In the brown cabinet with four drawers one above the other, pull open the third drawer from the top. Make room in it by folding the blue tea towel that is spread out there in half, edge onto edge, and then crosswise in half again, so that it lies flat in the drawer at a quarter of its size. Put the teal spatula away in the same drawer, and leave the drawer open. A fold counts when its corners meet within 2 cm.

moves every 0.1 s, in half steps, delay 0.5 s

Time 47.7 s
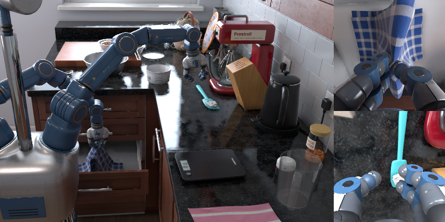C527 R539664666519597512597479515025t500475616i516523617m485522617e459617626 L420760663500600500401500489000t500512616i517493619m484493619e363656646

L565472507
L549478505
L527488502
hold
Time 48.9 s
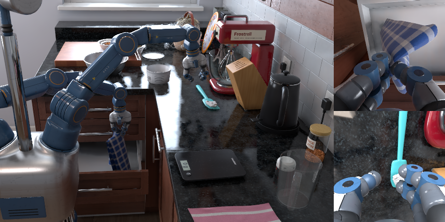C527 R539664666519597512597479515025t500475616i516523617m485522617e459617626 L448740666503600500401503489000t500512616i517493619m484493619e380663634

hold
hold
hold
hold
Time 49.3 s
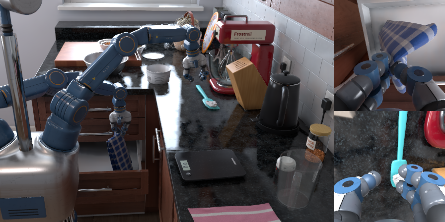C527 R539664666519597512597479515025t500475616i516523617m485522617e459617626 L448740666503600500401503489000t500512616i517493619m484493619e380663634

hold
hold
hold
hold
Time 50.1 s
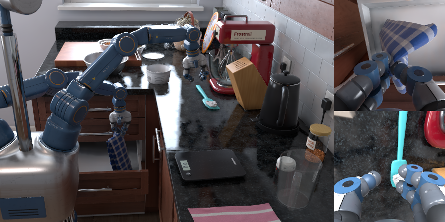C527 R539664666519597512597479515025t500475616i516523617m485522617e459617626 L448740667503600500401503489000t500511616i517493619m484493619e380663634

hold
hold
hold
hold
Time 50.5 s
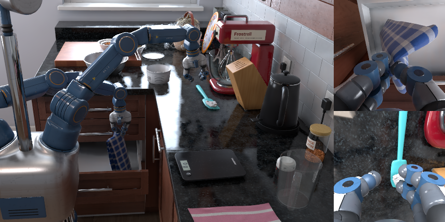C527 R539664666519597512597479515025t500475616i516523617m485522617e459617626 L448740667503600500401503489000t500511616i517493619m484493619e380663634

hold
hold
hold
hold
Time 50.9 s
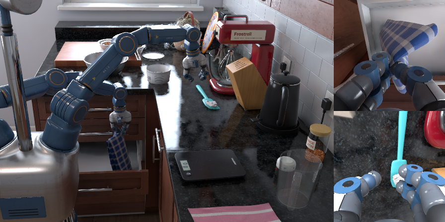C527 R539664666519597512597479515025t500475616i516523617m485522617e459617626 L448740667503600500401503489000t500511616i517493619m484493619e380663634

hold
hold
hold
hold
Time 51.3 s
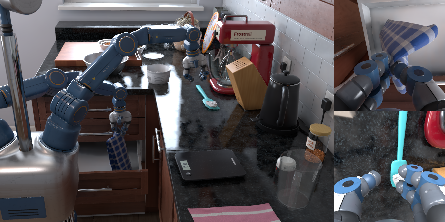C527 R539664666519597512597479515025t500475616i516523617m485522617e459617626 L448740667503600500401503489000t500511616i517493619m484493619e380663634

hold
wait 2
Rt500499501i500501501m500502501
Rt500488505i500512504m500512504
Rt500471506i500527505m500527505
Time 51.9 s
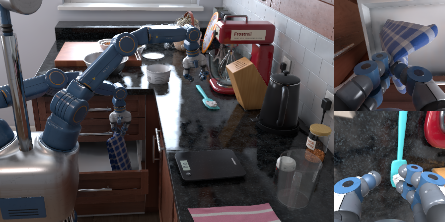C527 R539664666519597512597479515025t500475616i516523617m485522617e459617626 L448740667503600500401503489000t500511616i517493619m484493619e380663634

Rt500460501i500541501m500538502
Rt500463496i500539497m500537498
Rt500475494m500529495
Rt500486495m500517495
Ri500506497
hold
R502500501t500502500i500496499m500496499 L501498498500492500500
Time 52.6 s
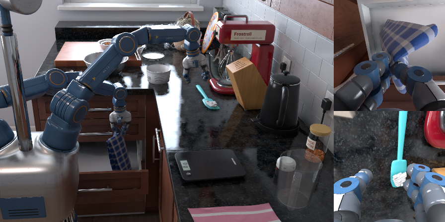C527 R539664666519597512597479515066t500454622i516543623m485542623e459617626 L448740667503600500401503489000t500511616i517493619m484493619e380663634

R502504501t500510500i500491499m500490499 L501498498500474500500
R504508501t500511500i500489499m500489499 L500500500498456499500
R505510504t500510499i500490499m500491499 L500500500498438499500
R507512504t500509499i500489499m500490499 L500498500498422499500
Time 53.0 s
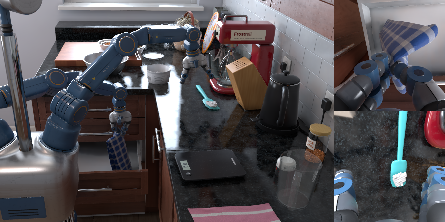C527 R539664666519597512597479515115t500430616i516569618m485569618e459617626 L448740667503600500401503489000t500511616i517493619m484493619e380663634

R509514505t500510499i500488500m500489500 L500498500498412499500e503496499
R509514505t500511500i500488498m500488499 L500498500496406499500
R509516505t500512498i500487496m500488497 L500500500496404499500
R509516505t500512496i500487494m500488495 L501498498498404499500
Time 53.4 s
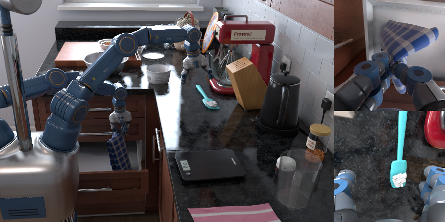C527 R539665666519597512597479515103t500436617i516561618m485561618e459617626 L448740666503600500405503470000t500511616i517493619m484493619e380663634

R509514505t500512494i500487494m500487493 L499498497498402499500t500491495
R508514507503498499500t500512493i500488495m500488494 L500498500496402499500
R509514505t500511495i500489497m500489496 L500498500496404499500
R509516505t500511497i500491499m500490498 L500500500496404501500t500491495m501506497e504502495
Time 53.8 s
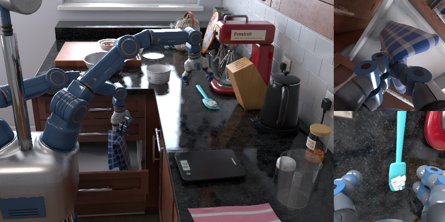C527 R541668667519597512597479515080t500447616i516549617m485550617e461620627 L448740667503600500442502419000t500511616i517493619m484493619e381662633

R509516505t500509498m500494499 L500498500496404501500i498506497
R509516505t500506499m500495500 L500500500498402499500
R509514505t500502499i500498499m500499500 L501500498498402499500
R509514505t500501500i500499500m500499500 L501498498498408499500
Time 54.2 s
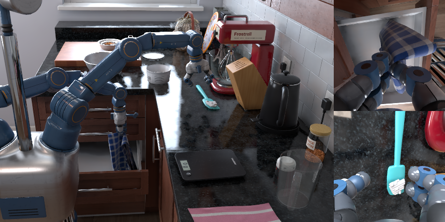C527 R543671668519597513596479516052t500461611i515535611m485536611e463623628 L448740666504600500512500401000t500511616i518493619m484493619e382660632

R508514507502498501500t500501499i500498499m500499499 L500498500497416501500
R507512504t500503499i500497499m500498499 L498498499497426501500
R506508502t500501500i500499500m500499500 L498500499498442499500
R504504501t500501500i500499500m500498500 L500498500498462499500
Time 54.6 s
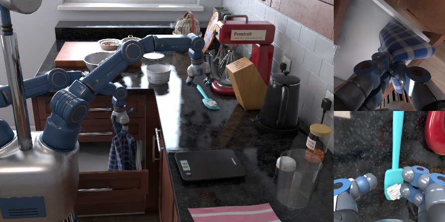C527 R545675670519597513596479516034t500471608i515527610m485528609e465626629 L448740667503600500576498435000t500510616i518494619m484493619e383659630

Rt500500501i500501501m500500501 L500500500500482500500
R500500500i500501500
hold
hold
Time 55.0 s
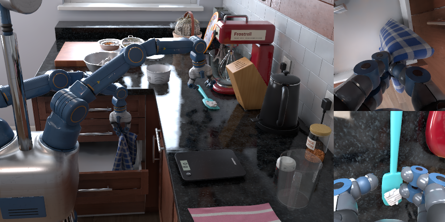C527 R547678671519597514596479517031t500472607i515525609m485526609e467630629 L448740666503600500600497493000t500510616i518494619m484493619e385659628

hold
hold
hold
hold
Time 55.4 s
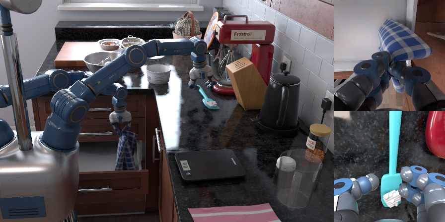C527 R548679671519597514596479516030t500473608i515525609m485526609e468631630 L449740666503600501599497511000t500510616i518494619m484493619e385658628

hold
hold
hold
hold
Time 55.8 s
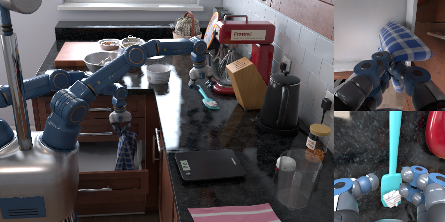C527 R548679671519597514596479516030t500473608i515525609m485526610e468631630 L448740666503600501599497511000t500510616i518494619m484493619e385658628

hold
hold
hold
hold
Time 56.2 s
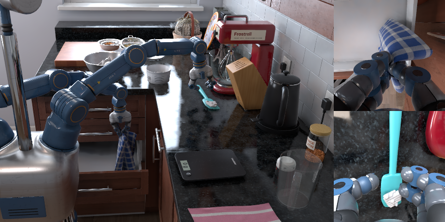C527 R548679671519597514596479516030t500473608i515525609m485526610e468631630 L448740666503600501599497511000t500510616i518494619m484493619e385658628

hold
hold
hold
hold
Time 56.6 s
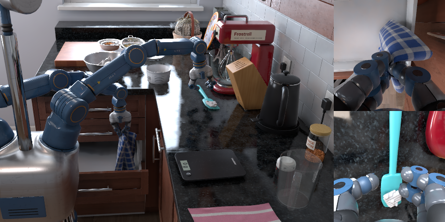C527 R548679671519597514596479516030t500473608i515525609m485526610e468631630 L448740666503600501599497511000t500510616i518494619m484493619e385658628

hold
hold
hold
hold
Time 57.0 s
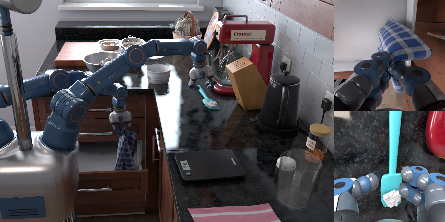C527 R548679671519597514596479516030t500473608i515525609m485526610e468631630 L448740666503600501599497511000t500510616i518494619m484493619e385658628

hold
hold
hold
hold
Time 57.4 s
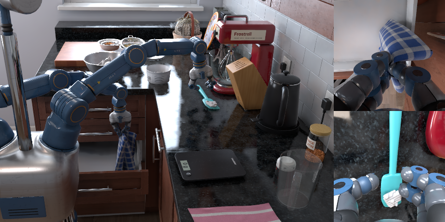C527 R548679671519597514596479516030t500473608i515525609m485526610e468631630 L448740666503600501599497511000t500510616i518494619m484493619e385658628

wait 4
L498498493493500496500
L495500488484500491500
L495500488481502488500
L495500488481502488500
L497500489485502489500
L496500492490500493500
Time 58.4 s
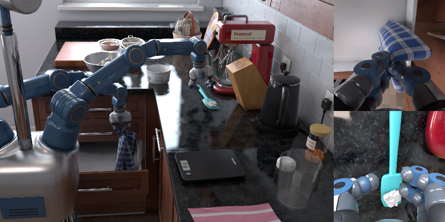C527 R548679671519597514596479516030t500473608i515525609m485526610e468631630 L448740666503600500599497511000t500510616i518494619m484493619e385658628

L497500497495500496500
L501498498
hold
hold
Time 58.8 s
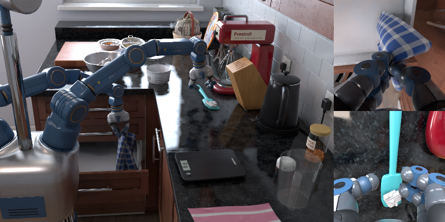C527 R548679671519597514596479516030t500473608i515525609m485526610e468631630 L447741664511598486599490511000t500510616i518494619m484493619e381657632

hold
hold
hold
hold
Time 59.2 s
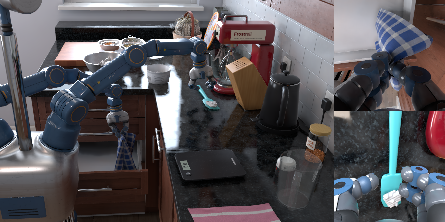C527 R548679671519597514596479516030t500473608i515525609m485526610e468631630 L447741663514597483599488511000t500510616i518494619m484493619e379657634

hold
hold
hold
hold
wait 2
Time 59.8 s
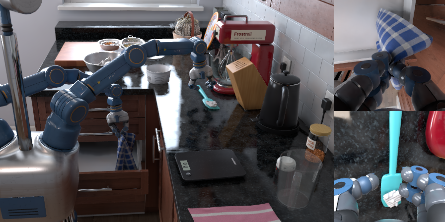C527 R548679671519597514596479516030t500473608i515525609m485526610e468631630 L447741663514597483599488511000t500510616i518494619m484493619e379657634

hold
L502504480e495492503
L503510463
L501518469
L501524484502500501500
L497524503504500501500
L494518519506500500500
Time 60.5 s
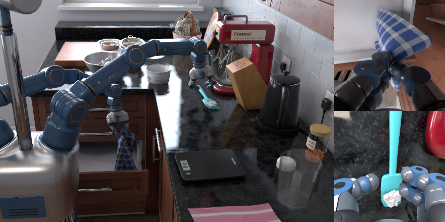C527 R548679671519597514596479516030t500473608i515525609m485526610e468631630 L447741663514597483599488511000t500510616i518494619m484493619e379657634

L491512529507498498500
L491506531507498498500
L492504533506500500500
L493504529506500500500
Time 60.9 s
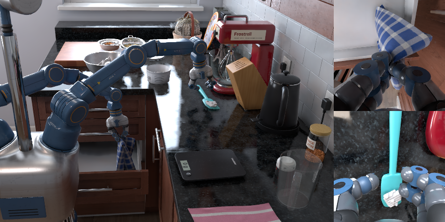C527 R548679671519597514596479516030t500473608i515525609m485526610e468631629 L447745657514598483599488511000t500510616i518494619m484493619e379656634

L495502517
hold
hold
hold
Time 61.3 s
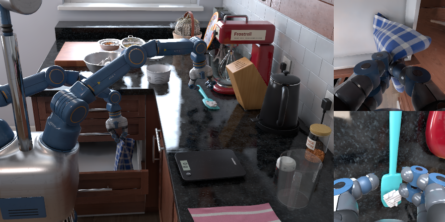C527 R548679671519597514596479516030t500473608i515525609m485526610e468631629 L446748663515598488598487511000t500510616i518494619m484493619e379658635

hold
hold
hold
hold
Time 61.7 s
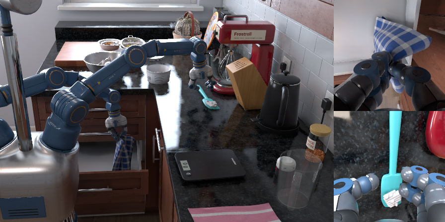C527 R548679671519597514596479516030t500473608i515525609m485526610e468631629 L445748667515598491598486511000t500510616i518494619m484493619e378659635

hold
hold
hold
hold
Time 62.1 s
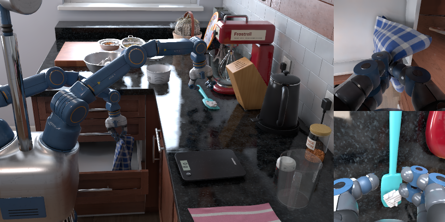C527 R548679671519597514596479516030t500473608i515525609m485526610e468631629 L445748667515598491598486511000t500510616i518494619m484493619e379659635

hold
hold
hold
hold
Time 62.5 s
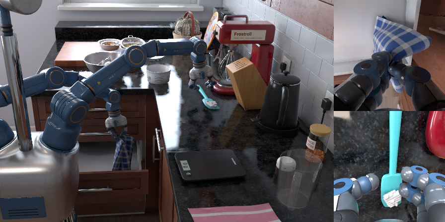C527 R548679671519597514596479516030t500473608i515525609m485526610e468631629 L445748667515598491598486511000t500510616i518494619m484493619e379659635

hold
L482492497503500497500
L464486493506498495500
L450488491504498493500
L447498490504500493500
L444506491504500493500
L444508491502500492500
L442510491502500492500
L444514491502500492500
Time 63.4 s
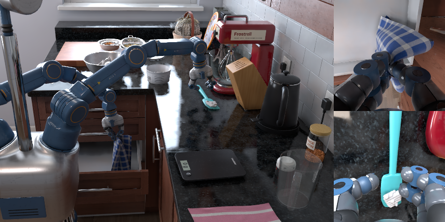C527 R548679671519597514596479516030t500473608i515525609m485526610e468631629 L440747666517598493598484511000t500510616i518494619m484493619e375652637

L450514491502500494500
L458512493502500494500
L476506497
hold
